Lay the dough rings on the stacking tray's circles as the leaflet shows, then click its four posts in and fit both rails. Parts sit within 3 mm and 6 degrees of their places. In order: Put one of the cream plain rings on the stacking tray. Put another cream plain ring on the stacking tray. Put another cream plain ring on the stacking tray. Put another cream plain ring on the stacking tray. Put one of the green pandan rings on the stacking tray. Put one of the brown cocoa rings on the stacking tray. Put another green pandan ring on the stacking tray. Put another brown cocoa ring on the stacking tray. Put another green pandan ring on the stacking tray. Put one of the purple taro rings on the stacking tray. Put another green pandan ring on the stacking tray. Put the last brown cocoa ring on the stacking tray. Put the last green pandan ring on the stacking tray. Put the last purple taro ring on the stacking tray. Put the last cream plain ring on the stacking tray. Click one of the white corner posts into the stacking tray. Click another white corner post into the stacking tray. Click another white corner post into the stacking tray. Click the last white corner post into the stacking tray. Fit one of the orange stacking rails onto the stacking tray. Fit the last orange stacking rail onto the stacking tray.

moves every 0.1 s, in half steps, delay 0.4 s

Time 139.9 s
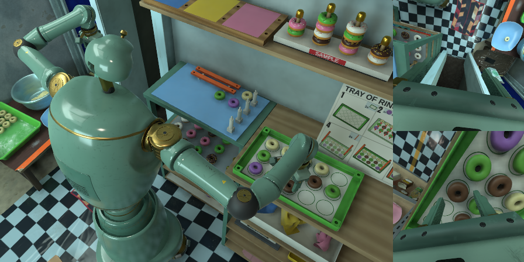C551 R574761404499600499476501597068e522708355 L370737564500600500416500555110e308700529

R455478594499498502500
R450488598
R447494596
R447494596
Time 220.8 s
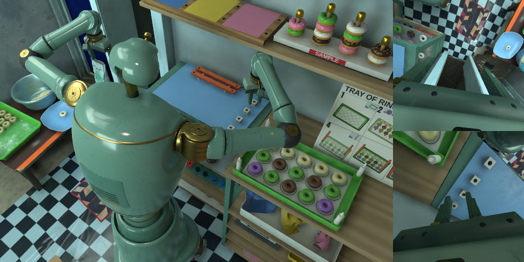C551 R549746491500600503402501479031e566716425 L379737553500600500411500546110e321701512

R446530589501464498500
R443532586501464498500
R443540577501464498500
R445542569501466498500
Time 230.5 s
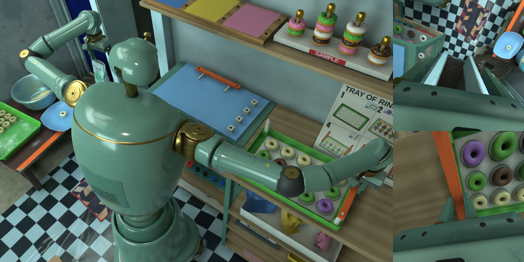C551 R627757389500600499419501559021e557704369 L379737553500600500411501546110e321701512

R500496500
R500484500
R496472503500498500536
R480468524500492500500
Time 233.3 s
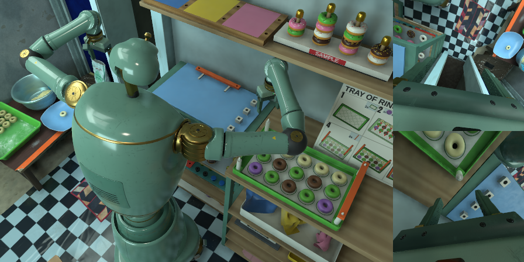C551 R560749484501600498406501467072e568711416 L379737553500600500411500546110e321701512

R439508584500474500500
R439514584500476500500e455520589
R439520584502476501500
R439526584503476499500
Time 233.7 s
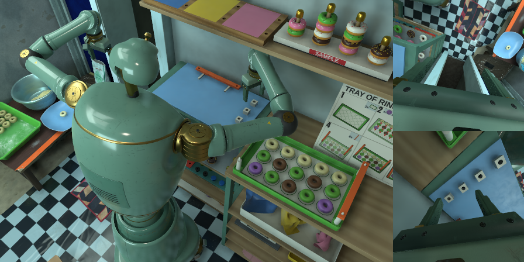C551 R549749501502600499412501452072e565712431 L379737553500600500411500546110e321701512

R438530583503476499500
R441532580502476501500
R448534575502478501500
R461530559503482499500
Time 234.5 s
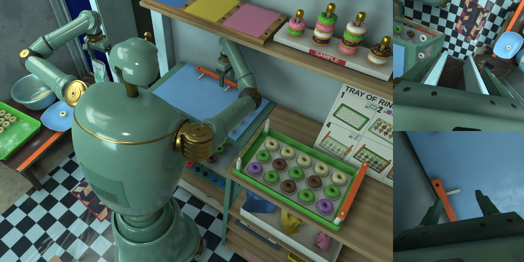C551 R523759537501600499435500424072e540720468 L379737553500600500411500546110e321701512

hold
hold
hold
hold
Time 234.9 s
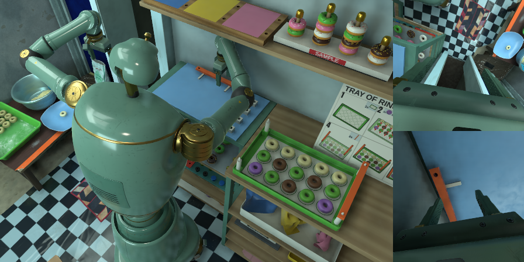C551 R521761541502600499438501422072e534722472 L379737553500600500411500546110e321701512

R501498498
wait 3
R491504514504500497500
R478510532507500495500
R461522552511498490500
R453528564516498490500
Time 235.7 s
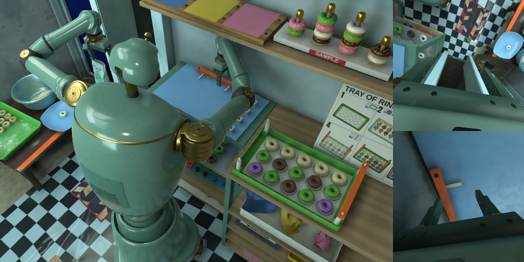C551 R521761541502600500438501422072e534722472 L379737553500600500411500546110e321701512

R464528551513498491500
R479526530510500494500
R491526514
R496526503
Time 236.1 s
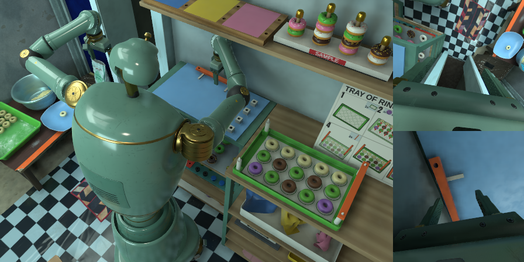C551 R517764548506600504438507422072e528723476 L379737553500600500411500546110e321701512

R493520492496500505500
R487510485489500508500
R483504481486500511500
R485502480486500511500
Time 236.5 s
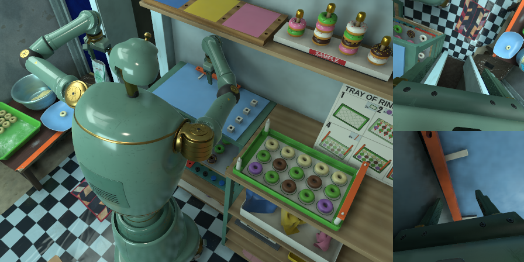C551 R512771556510599511439515422072e520726479 L379737553500600500411500546110e321701512

R491500487
R496498494496500503500
hold
R500498500500500500460
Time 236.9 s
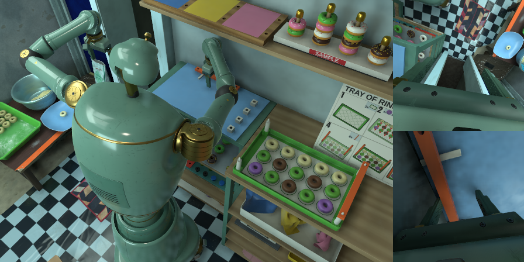C551 R509774552504600503438504421072e518726480 L379737553500600500411500546110e321701512

R500498500500500500460
R500498500500500500460
R500498500500498500470
hold
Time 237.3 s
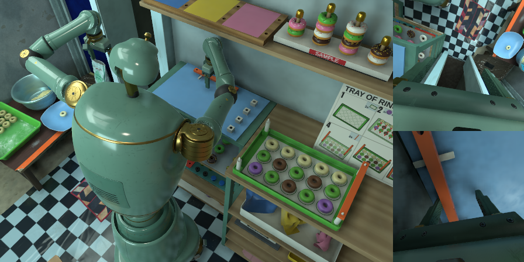C551 R508774551501600500438501421072e518726480 L379737553500600500411500546110e321701512

R499500497
R499498497
R501490498
R501478498
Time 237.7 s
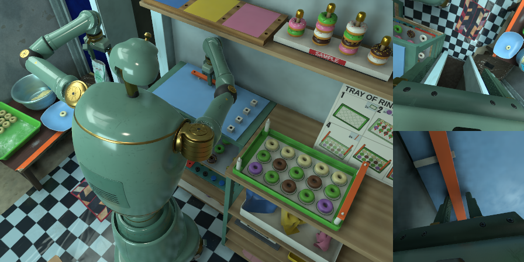C551 R508774551501600500439501421021e517725480 L379737553500600500411500546110e321701512

R501460498
R501450498
R501450498
R501462498
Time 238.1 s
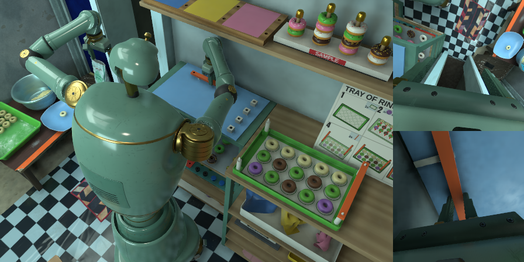C551 R508772551501600500439501421021e518725480 L379737553500600500411500546110e321701512

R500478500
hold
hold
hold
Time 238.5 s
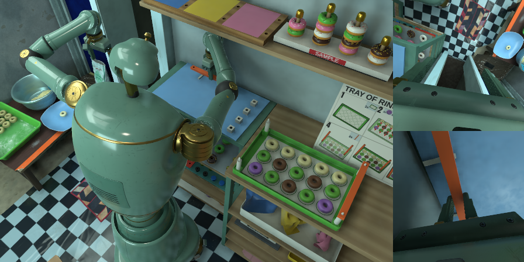C551 R508763551501600500439501421021e519720481 L379737553500600500411500546110e321701512

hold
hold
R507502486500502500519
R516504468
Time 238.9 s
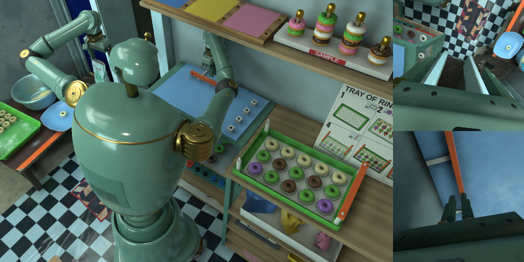C551 R508761551501600500439501421013e518719481 L379737553500600500411500546110e321701512

R527504444500500500500
R531504431
R527504440
R518504458
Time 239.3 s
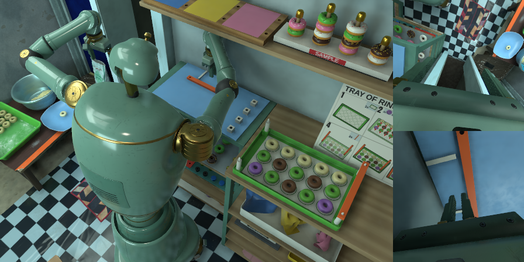C551 R509761549502600500438501421032e523721479 L379737553501600500411501546110e321701512

R509502478
hold
R501498498
hold
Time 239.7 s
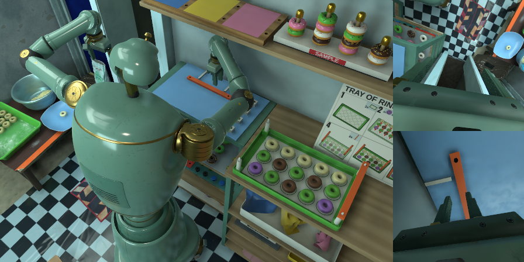C551 R515762537502600501439502421032e536725470 L379737553501600500411501546110e321701512

R497500501
R487500509
R471500519
R454506531
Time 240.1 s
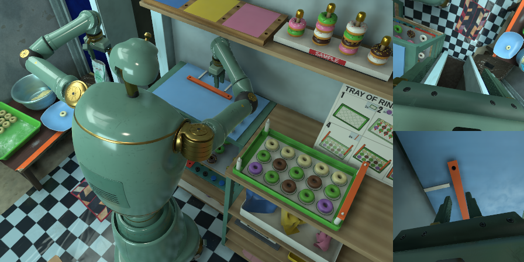C551 R515763535501600500439501421032e537725469 L379737553500600500411500546110e321701512

R444516537
R459534529
R480548515
R494548504
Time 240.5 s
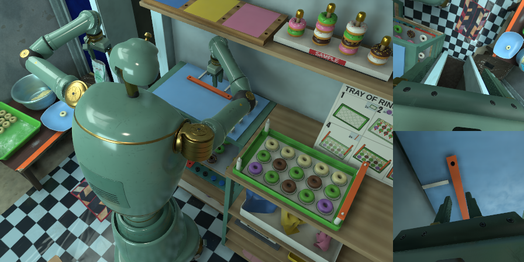C551 R511763538501600500439501421032e531725473 L379737553500600500411500546110e321701512

R499540497
R499522497
R501506498
hold
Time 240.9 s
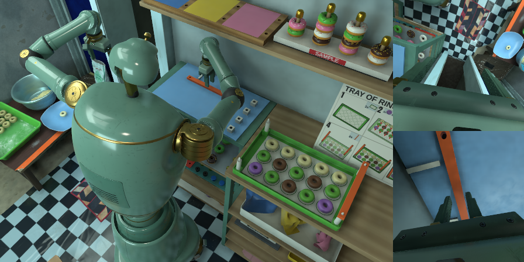C551 R504771544501600499439500421032e524729476 L379737553500600500411500546110e321701512

R500500500500500500481
hold
hold
hold
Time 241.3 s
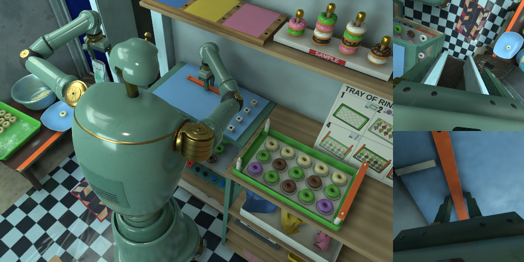C551 R504775544501600500439501421032e524731475 L379737553500600500411500546110e321701512

R501496498
R501488498
R500476500
R498462499
R498450499
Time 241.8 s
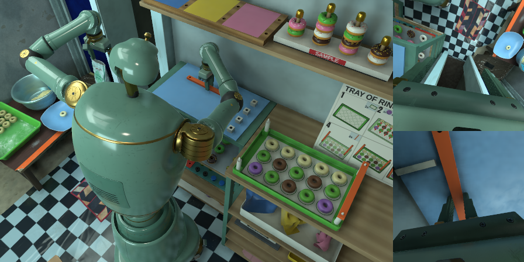C551 R504775544501600500439501421021e524731475 L379737553500600500411500546110e321701512

R498450499
R498462499
R498478499
hold
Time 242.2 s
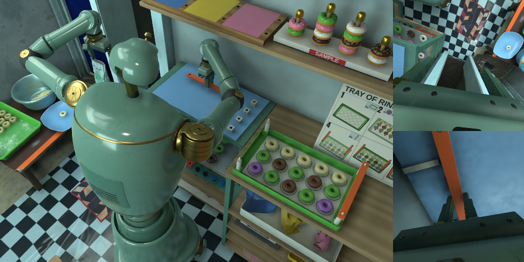C551 R504768544501600500439501421021e525727476 L379737553500600500411500546110e321701512

hold
hold
hold
R508490484500506500500
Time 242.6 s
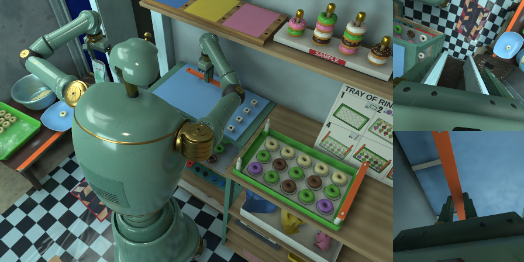C551 R503763544502600500439501421021e525723477 L379737553500600500411500546110e321701512

R517480466500514500500
R528470442500526500500
R532464424500534500500e574480452
R536462415497536501500
R536464415497536501500
R536466415497538501500
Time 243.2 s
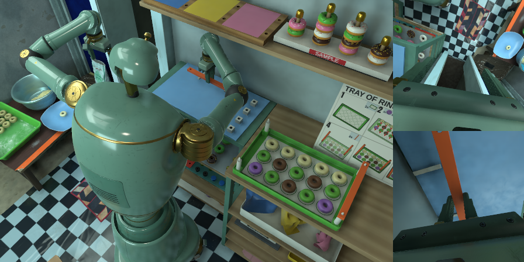C551 R506760539502600500433501426021e533721472 L379737553501600500411501546110e321701512

R538470416497538501500
R538474416497538501500
R538480416497538501500
R538482416497538501500e544480423
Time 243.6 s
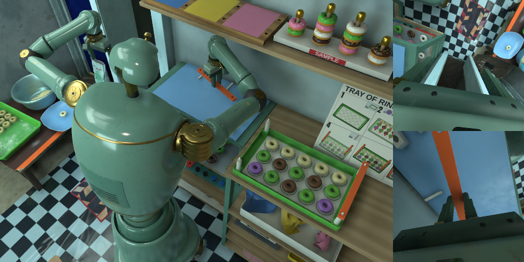C551 R512753523502600501417502444021e546717463 L379737553501600500411501546110e321701512

R536484417497538501500
R536488417498538499500
R536492417500538500500
R536496415499538502500
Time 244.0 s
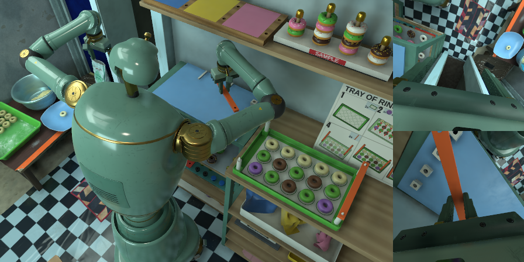C551 R522748503501600500404501472021e560708443 L379737553501600500411501546110e321701512

R539500414497538501500
R539502414498538499500
R536502415498538499500
R538502416497538501500
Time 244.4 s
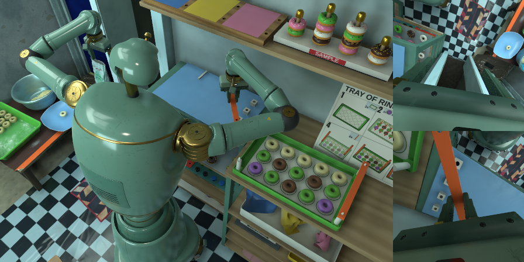C551 R529746485501600500400501500021e567705424 L379737553501600500411501546110e321701512

R540504417499538502500
R538504416500538500500
R535506419498536499500
R527508435498530499500
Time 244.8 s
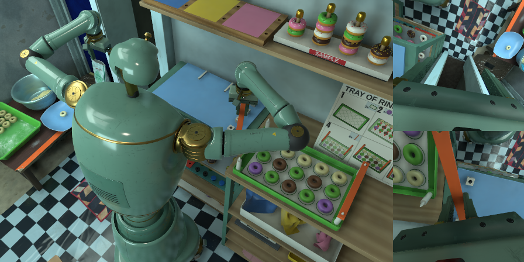C551 R537746467501600499404501528021e568704402 L379737553501600500411501546110e321701512

R519510456498520499500
R511508477498510499500
R504502491500504500500
hold
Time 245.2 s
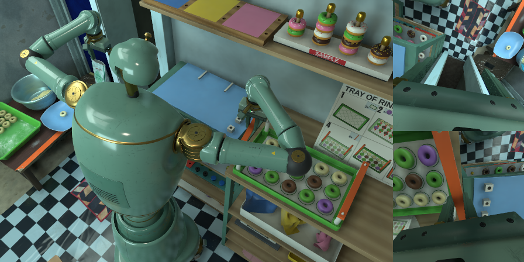C551 R544747450500600499415500553021e563706381 L379737552501600500411501546110e321701512

hold
R497506501
R497514501
R498518499
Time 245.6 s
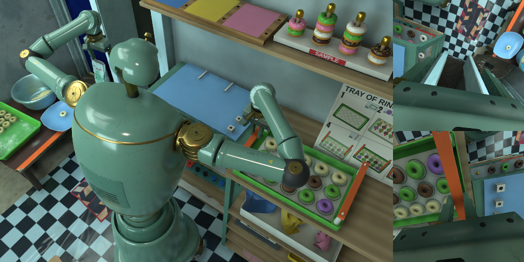C551 R546749445500600498419501559021e562706377 L379737553500600500411500546110e321701512

R498518499
R498520499
R498528499
R498536499
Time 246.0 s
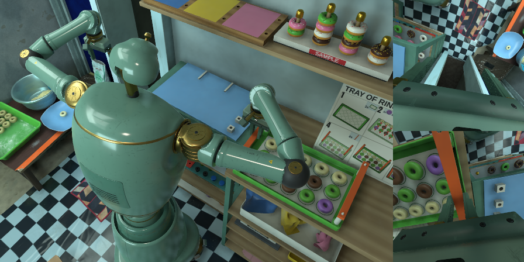C551 R546751446500600498419501559021e562706377 L379737553500600500411500546110e321701512

R500540500
R500534500
hold
R501522498
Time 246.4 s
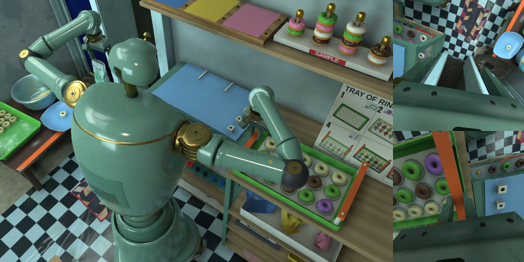C551 R546753446501600499419501559022e562706377 L378737552501600500411501546110e321701512

hold
R501520498
R501510498
R501500498
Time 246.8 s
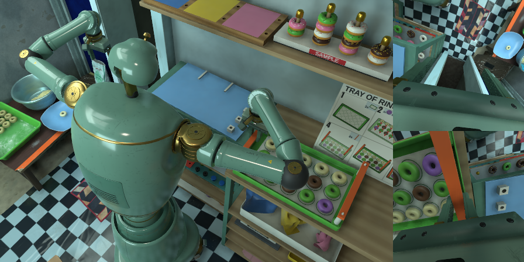C551 R546755446501600499419501559021e561707377 L378737552501600500411501546110e321701512

R499484497
R498470499
R497468501
R500472500
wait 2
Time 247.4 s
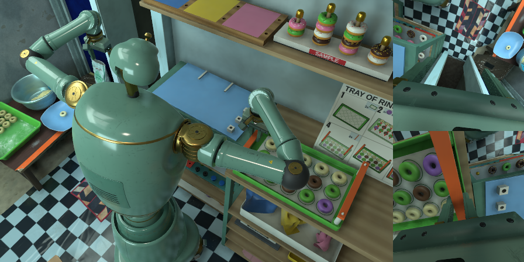C551 R546754446500600499419501559021e562707377 L379737553500600500411500546110e321701512

R500498500
hold
hold
hold
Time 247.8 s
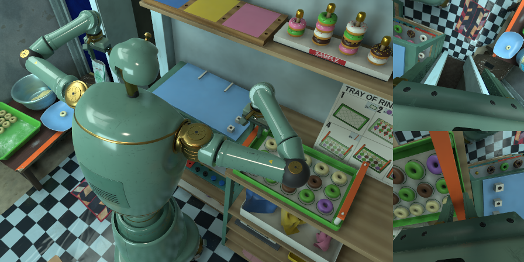C551 R546748446500600499419501559021e562706378 L379737553500600500411500546110e321701512

R501510498
R501520498
R498522499
R498520499
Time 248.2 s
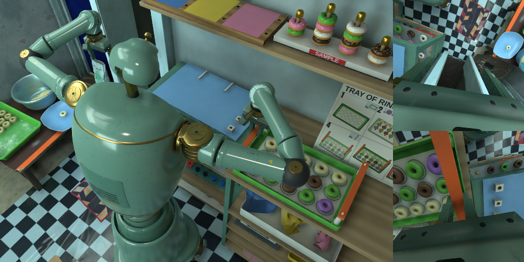C551 R546748446500600499419501559021e562706378 L379737553500600500411500546110e321701512

R501524498
R501528498
R500524500
R498526499
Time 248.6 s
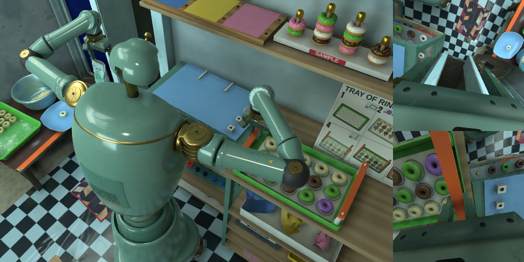C551 R546753446500600498419501559021e562706377 L379737553500600500411500546110e321701512

R498528499
hold
hold
R499512497
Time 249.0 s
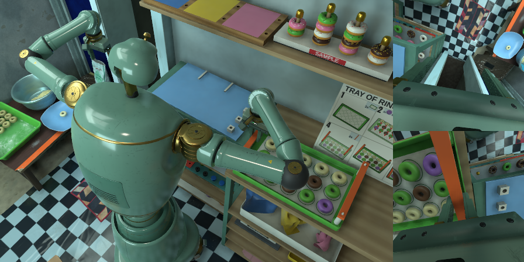C551 R546755446501600499419501559022e561706376 L378737552501600500411501546110e321701512

R499500497
R498486499
R498470499
R500464500
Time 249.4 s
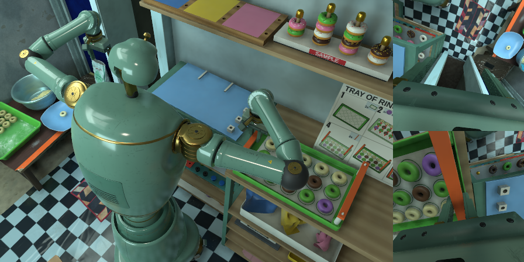C551 R546756446501600499419501559021e561707376 L378737552501600500411501546110e321701512

R500470500
hold
hold
R498498499
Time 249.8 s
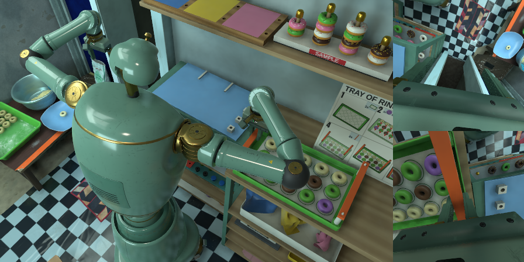C551 R546751446500600499419501559021e562706377 L379737553500600500411500546110e321701512

hold
hold
hold
R501508498
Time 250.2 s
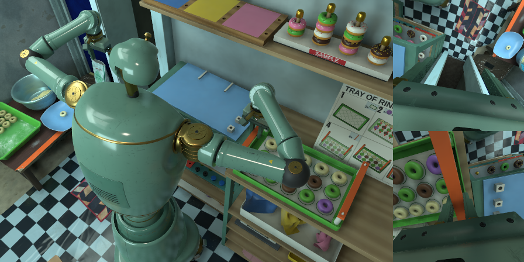C551 R546749446500600499419501559021e562706378 L379737553500600500411500546110e321701512

R500516500
R500518500
R498516499
R498516499
R498520499
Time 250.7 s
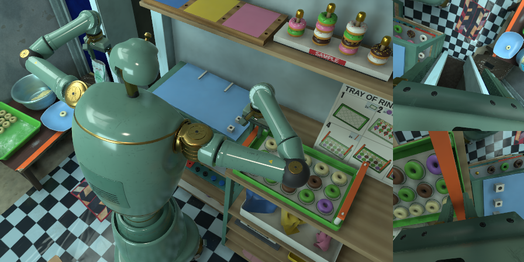C551 R546750446500600498419501559021e562706377 L379737553500600500411500546110e321701512

R501522498
R501520498
R499522497
R499528497
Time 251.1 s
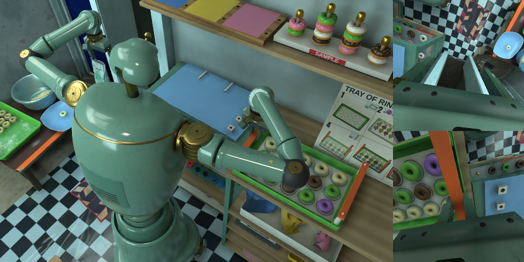C551 R546753446500600499419501559021e562706377 L379737553500600500411500546110e321701512

hold
hold
hold
R502516496
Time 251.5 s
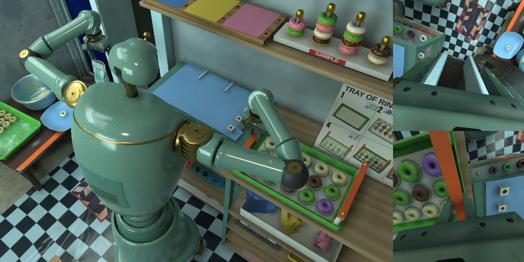C551 R546756446501600499419501559021e561706376 L378737552501600500411501546110e321701512

R500502496
R500494491
R497488488
R495488493
R496494498
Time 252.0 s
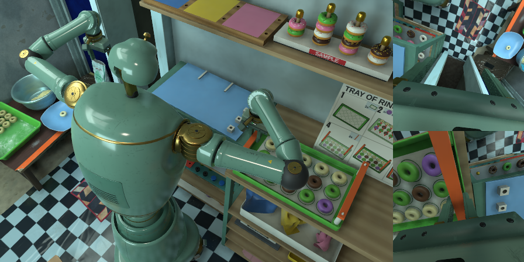C551 R546756446500600499419501559021e561707376 L378737553501600500411501546110e321701512

hold
hold
R500504500
R501510503
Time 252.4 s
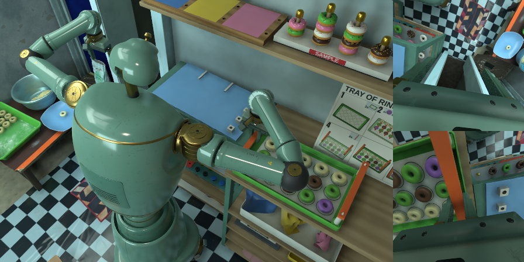C551 R545754444500600499419501559021e561706375 L379737553500600500411500546110e321701512

R501512503
R499512502
R500516500
R500520500
